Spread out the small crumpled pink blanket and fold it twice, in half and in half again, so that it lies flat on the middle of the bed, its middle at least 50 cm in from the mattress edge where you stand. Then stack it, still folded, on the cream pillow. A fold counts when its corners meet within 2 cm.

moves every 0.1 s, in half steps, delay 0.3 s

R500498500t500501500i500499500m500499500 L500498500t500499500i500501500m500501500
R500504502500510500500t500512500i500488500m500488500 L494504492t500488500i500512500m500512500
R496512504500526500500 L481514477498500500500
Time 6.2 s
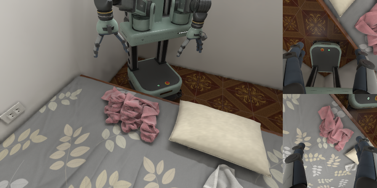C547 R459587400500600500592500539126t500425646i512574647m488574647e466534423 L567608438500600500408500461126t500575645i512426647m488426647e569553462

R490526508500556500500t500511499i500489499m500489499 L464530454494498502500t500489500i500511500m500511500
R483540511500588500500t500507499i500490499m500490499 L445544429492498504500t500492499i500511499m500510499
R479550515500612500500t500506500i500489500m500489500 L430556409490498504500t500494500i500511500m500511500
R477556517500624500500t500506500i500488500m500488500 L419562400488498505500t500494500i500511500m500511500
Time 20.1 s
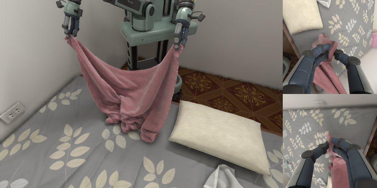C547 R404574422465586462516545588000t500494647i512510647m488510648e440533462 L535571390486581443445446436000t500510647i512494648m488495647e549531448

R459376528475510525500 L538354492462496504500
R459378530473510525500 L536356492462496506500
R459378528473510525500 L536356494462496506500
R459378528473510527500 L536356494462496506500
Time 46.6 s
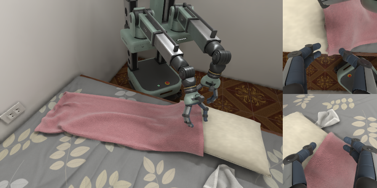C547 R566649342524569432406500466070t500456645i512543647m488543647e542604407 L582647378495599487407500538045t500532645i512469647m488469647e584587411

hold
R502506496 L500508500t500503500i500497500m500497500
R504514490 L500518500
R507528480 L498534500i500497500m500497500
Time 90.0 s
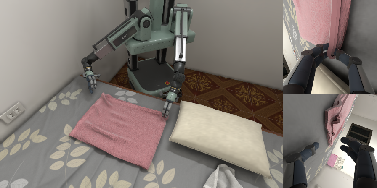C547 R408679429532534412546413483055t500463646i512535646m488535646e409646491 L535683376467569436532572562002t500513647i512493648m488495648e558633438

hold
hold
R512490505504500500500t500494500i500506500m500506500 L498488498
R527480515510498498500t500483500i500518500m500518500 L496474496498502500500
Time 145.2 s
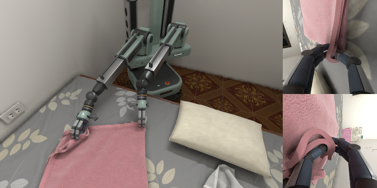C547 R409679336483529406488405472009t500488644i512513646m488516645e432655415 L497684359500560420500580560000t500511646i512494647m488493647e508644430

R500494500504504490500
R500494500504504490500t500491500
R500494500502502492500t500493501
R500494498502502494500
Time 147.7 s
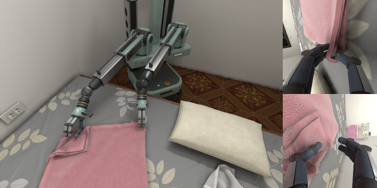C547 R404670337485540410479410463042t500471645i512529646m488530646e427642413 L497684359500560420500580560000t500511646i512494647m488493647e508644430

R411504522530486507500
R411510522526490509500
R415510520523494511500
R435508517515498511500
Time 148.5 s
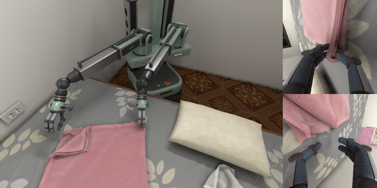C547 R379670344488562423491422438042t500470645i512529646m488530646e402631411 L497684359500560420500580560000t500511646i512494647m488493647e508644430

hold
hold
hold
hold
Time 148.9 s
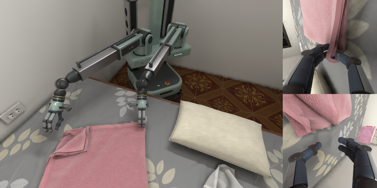C547 R378670344486562423491422438042t500470645i512529646m488530646e402631411 L497684359500560420500580560000t500511646i512494647m488493647e508644430

R510502510498498500500
R521510521494494500500t500504500i500498500m500498500
R534522534488490499500t500503500i500497500m500496500
R544532542484486499500i500498500m500498500
R546538538486488499500i500498500m500498500
R539538528490492500500t500504499i500498500m500498500
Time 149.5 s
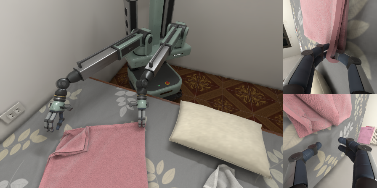C547 R379671346487561422492421439042t500470645i512529646m488529646e403632413 L497684359500560420500580560000t500511646i512494647m488493647e508644430

R527530517t500500501i500501500m500501500
R516520505t500499500i500500501m500499500
R511512487500498500500
R509508472t500499500
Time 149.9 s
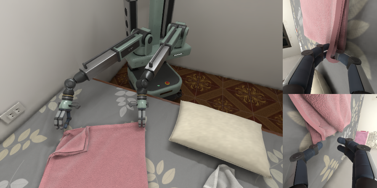C547 R386677352493555417496416445036t500473645i512526646m488527646e407641421 L497684359500560420500580560000t500511646i512494647m488493647e508644430

R508504466i500499500
R506502466t500505500i500494499m500496500
R505500478
R504500490t500505500m500496500
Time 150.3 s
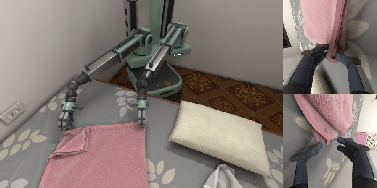C547 R389681351494554416496416446037t500473645i512527647m488526646e408644421 L497684359500560420500580560000t500511646i512494647m488493647e508644430

R502502498t500505500i500496500m500496500
R502502502t500505500i500496500m500496500
R502504502t500505500m500496500
R502504504t500505500i500496500m500496500
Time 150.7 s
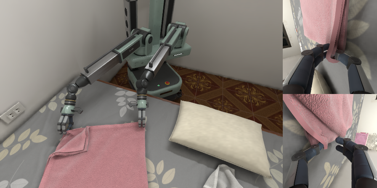C547 R389681346494554416496416446028t500477645i512522646m488522646e409644417 L497684359500560420500580560000t500511646i512494647m488493647e508644430

R500504502t500505500i500496500m500496500
R500504502t500505500i500496500m500496500
R500504502t500505500i500496500m500496500
R502502504t500505500i500496500m500496500
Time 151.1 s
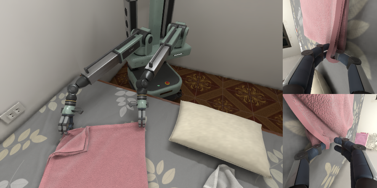C547 R390683346494554416496416446017t500483645i512517646m488518646e409646417 L497684359500560420500580560000t500511646i512494647m488493647e508644430

Rt500505500i500496500m500496500
Rt500505500i500496500m500496500
R500498500t500505500i500496500m500496500
Rt500505500i500496500m500496500
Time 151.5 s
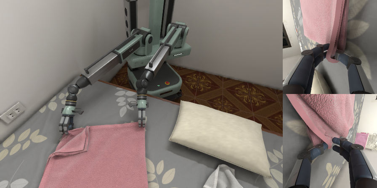C547 R390684347494554416496416446008t500488645i512513646m488514646e409646417 L497684359500560420500580560000t500511646i512494647m488493647e508644430

Rt500505500i500495500m500501500
Rt500506500i500495500
Rt500502499i500494500
Ri500492499
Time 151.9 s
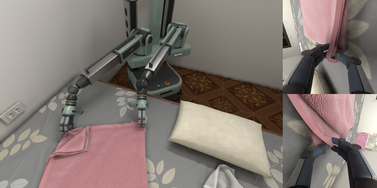C547 R390684347494554416496416446000t500493647i512510647m488511647e409646417 L497684359500560420500580560000t500511646i512494647m488493647e508644430

Rt500506497i500495498m500497499
Rt500511495i500493496m500494498
Rt500515494i500491495m500492497
Rm500492497
hold
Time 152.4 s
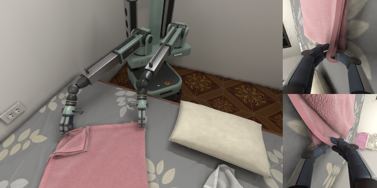C547 R390684347494554416496416446000t500493647i512508648m488512647e409646417 L497684359500560420500580560000t500511646i512494647m488493647e508644430

Rt500513494
R500496506
R499496514
R495494526
R492494536
R490494545
R490498547
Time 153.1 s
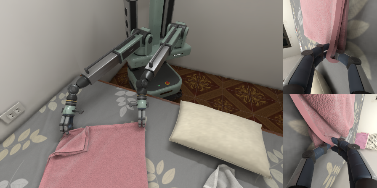C547 R389684348494554416496416446000t500495647i512509648m488511646e409646419 L497684359500560420500580560000t500511646i512494647m488493647e508644430

R492500540
R494502532
R497500518
hold
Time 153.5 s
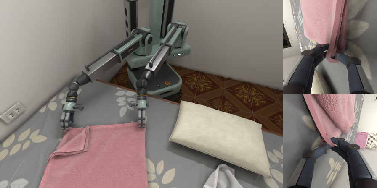C547 R388683355494554416496416446000t500496646i512510648m488510646e408646426 L497684359500560420500580560000t500511646i512494647m488493647e508644430

hold
hold
hold
R502496500t500510495i500490496m500494498
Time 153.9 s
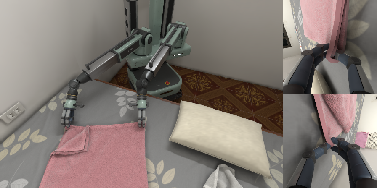C547 R387684358494554416496416446000t500496646i512510648m488510646e407646428 L497684359500560420500580560000t500511646i512494647m488493647e508644430

R502494498t500499497i500499497m500501499
R502494496t500485499i500510498m500511500
R502494496t500478500i500516499m500516501
R502494496t500478500i500517500m500515501
R502492496t500488500i500510501
R500492496i500504500m500503500
Rm500501500
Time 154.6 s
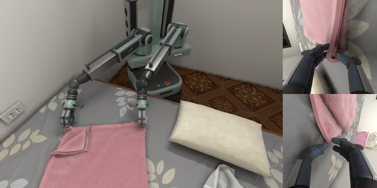C547 R387684358494554416496416446023t500480646i512520646m488520646e407646427 L497684359500560420500580560000t500511646i512494647m488493647e508644430

R498494504
R497494512t500498500i500502500m500502500
R493494524500500502500
R490492533498496504500
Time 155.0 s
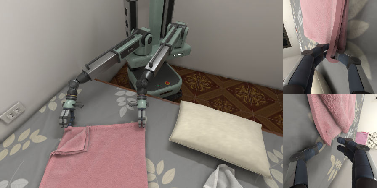C547 R387683357494554416496416446037t500473645i512526647m488526647e407645427 L497684359500560420500580560000t500511646i512494647m488493647e508644430

R484492533495490514500
R479494527489482525500
R477494519486476533500
R475494517486474535500
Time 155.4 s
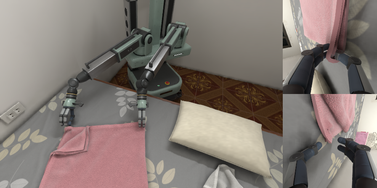C547 R385682361494554416498416446040t500471646i512528647m488528647e406645431 L497684359500560420500580560000t500511646i512494647m488493647e508644430

R475494515486474537500
R477494515486476535500
R483496511489482525500
R490496506493490514500
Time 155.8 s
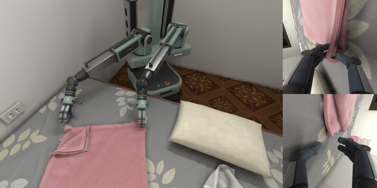C547 R382681365497546411521414454040t500471646i512528647m488528647e401649436 L497684359500560420500580560000t500511646i512494647m488493647e508644430

hold
hold
hold
hold
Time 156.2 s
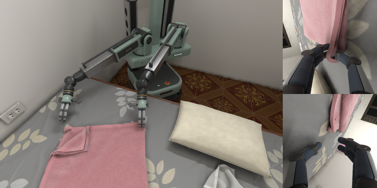C547 R379681366499541409536415462040t500471646i512528647m488528647e397651438 L497684359500560420500580560000t500511646i512494647m488493647e508644430

R516490505502506496500t500490500i500510500m500510500
R535480510504512492500 L504498502
R565464515505526484500 L506498502
R589454518509538476500 L508498502
R606454507509546474500 L508500500
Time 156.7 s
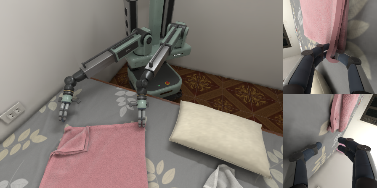C547 R379681367499541409537415462043t500469646i512529647m488529647e398651439 L497684359500560420500580560000t500511646i512494647m488493647e508644430

R610460493507552474500 L508500502
R605472473503550476500
R596478461501548480500 L506498502
R590486456499546482500 L506498500
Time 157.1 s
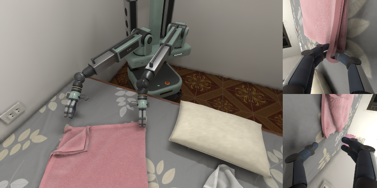C547 R394674369485547413514414451059t500461646i512538647m488537647e424641440 L498684359500560420500580560000t500511646i512494647m488493647e509644430

R586490452499546482500 L508498500
R584490452499546482500 L508498502
R578496450499540486500 L508498502
R570504451500532490500 L508498502
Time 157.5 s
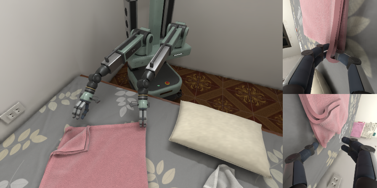C547 R410672363467551421489414449060t500461646i512538647m488538647e445637431 L499684359500560420500580560000t500511646i512494647m488493647e510644430

R550510460500520494500
R531510474 L506498502
R513506487
R506502496500502500500 L504498502
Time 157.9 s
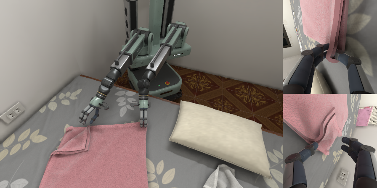C547 R423672354455554429472416454060t500461646i512538647m488538647e460636420 L500684359500560420500580560000t500511646i512494647m488493647e511644431

hold
hold
hold
R496506492
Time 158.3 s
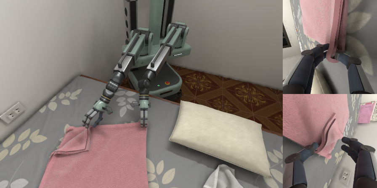C547 R425673352453555431470416455060t500461646i512538647m488538647e462637418 L500684360500560420500580560000t500511646i512494647m488493647e511644431

R489512484
R479514477
R471510475
R467504472
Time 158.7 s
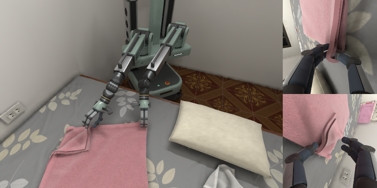C547 R425674351453555431469416455060t500461646i512538647m488538647e462637418 L500684360500560420500580560000t500511646i512494647m488493647e511644431

R464500468
R462496464
R462492460
R462486458500498500500
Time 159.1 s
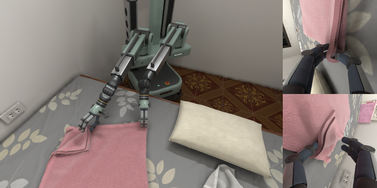C547 R419676346453555431469416455060t500461646i512538647m488538647e456640412 L500684360500560420500580560000t500511646i512494647m488493647e511644431

R464480456500496500500
R464474456498492500500
R462468460498490500500
R453464474500486500500
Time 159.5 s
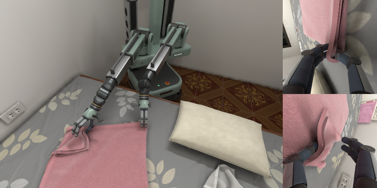C547 R413675339453555431470416454060t500461646i512538647m488538647e450638404 L500684360500560420500580560000t500511646i512494647m488493647e511644431

R445462489500484500500
R434464509500482500500
R429470525498478500500
R426474538498476500500
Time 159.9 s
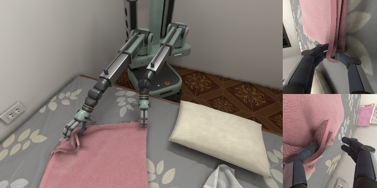C547 R406670333458555428472416453060t500461646i512538647m488538647e444636400 L500684360500560420500580560000t500511646i512494647m488493647e511644431

R426476546500472502500
R428480550500470502500
R433482555500470500500
R437486559498470500500
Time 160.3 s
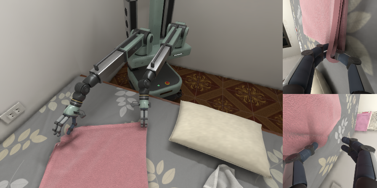C547 R394666337467555423478416450060t500461646i512538647m488538647e429631405 L500684360500560420500580560000t500511646i512494647m488493647e511644431

R445490559498470502500t500506500i500495500m500495500
R459502554496474506500t500510500
R474518547497476512500t500505500i500495500m500495500
R483540555493472522500t500505500i500495500m500495500
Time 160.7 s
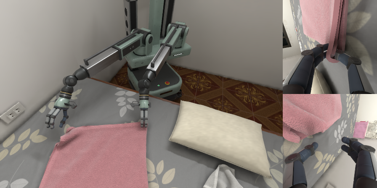C547 R383664347481555418488416447060t500461646i512538647m488538647e412629415 L500684360500560420500580560000t500511646i512494647m488493647e511644431

R485556567488464533500t500503500i500495500m500495500
R492566574484460541500t500502500i500499500m500499500
R501566570482460545500t500506499i500496499m500496499
R508554552486468537500t500502500i500498500m500498500
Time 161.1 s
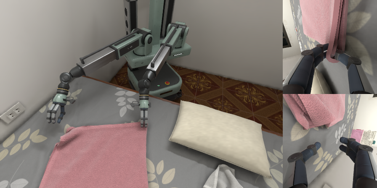C547 R378668356490551415504414448047t500468646i512532647m488532647e402633425 L500684360500560420500580560000t500511646i512494647m488493647e511644431

R512538533491480524500t500505499i500495499m500495499
R509520518497490512500t500498500i500499500m500499500
Rt500498500
hold
